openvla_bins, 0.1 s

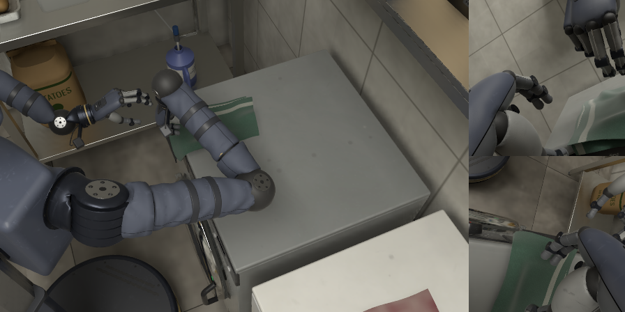R -130 -79 1291, 56 27 78, -83 16 54, 61, tips 15 9 124, 24 84 126, 6 84 125, -10 40 66, -21 39 60. L -266 -128 1374, 80 15 59, -50 70 50, 60, tips 15 -9 124, 23 -84 125, 7 -84 125, -10 -41 66, -21 -40 59. Camera 1136, -2 -55 -84

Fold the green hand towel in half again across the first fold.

112 133 130 127 131 105 161 128 128 128 128 128 128 128 128 128 128 128 128 128 128 128 129 130 127 128 128 127 158 128 128 128 128 128 128 128 128 128 128 128 128 128 128 128
